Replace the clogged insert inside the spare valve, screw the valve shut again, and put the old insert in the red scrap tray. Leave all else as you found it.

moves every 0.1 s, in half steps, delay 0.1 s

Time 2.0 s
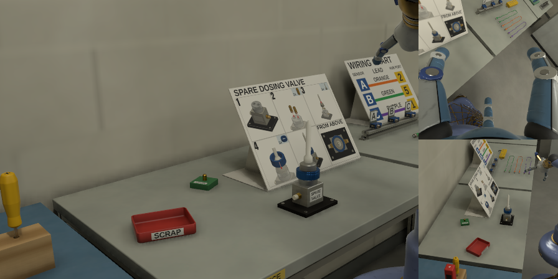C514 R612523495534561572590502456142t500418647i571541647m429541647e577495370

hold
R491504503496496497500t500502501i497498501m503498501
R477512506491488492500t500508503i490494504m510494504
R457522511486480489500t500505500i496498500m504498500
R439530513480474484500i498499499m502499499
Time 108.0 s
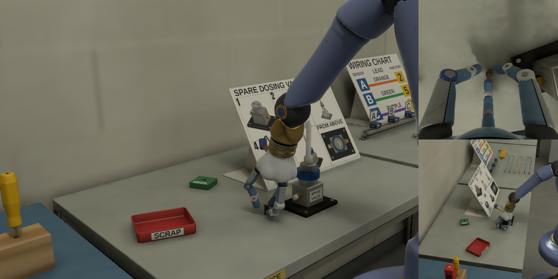C514 R529604495481595526595525480028t500478647i519510646m481511646e578489431

hold
Rt500503500i499500501m502499500
Rt500506500i497498501m504497500
Ri496498500m504497500
Rt500506500i495497500m504497500
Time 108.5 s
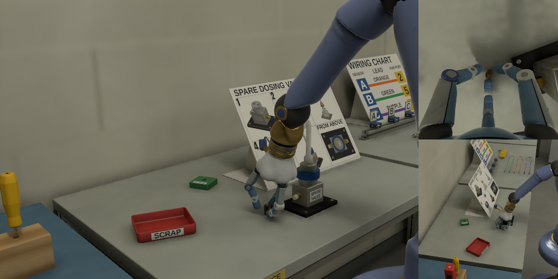C514 R529604495481595526595525480025t500480647i518510647m482510647e578489432

Rt500506500i495497500m505497500
Rt500506500i495498500m505498500
Rt500506500i495497500m505497500
Rt500506500i495497500m505497500
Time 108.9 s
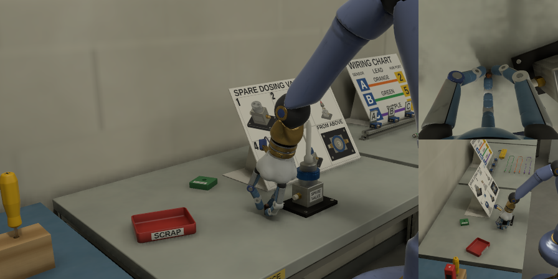C514 R529604495481595526595525480012t500488647i513507647m487507647e578489432

Rt500503498i497498498m503498498
Rt500507496i492495495m508495495
Rt500510493i487493491m513493491
Rt500511494i486492491m514492491
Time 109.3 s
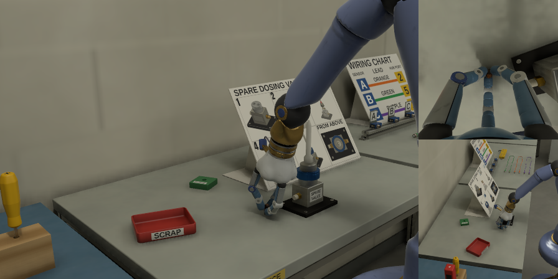C514 R529604495481595526595525480008t500490647i511506647m489506647e578489432

hold
hold
R498478500
R492456499500498500500
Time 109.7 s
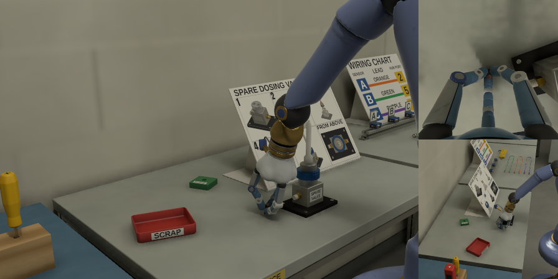C514 R529604495481595526595525480006t500491646i511506646m490506646e578489432

R471448493502490498500
R443452488502480498500
R414464483502470498500
R392478477504462499500
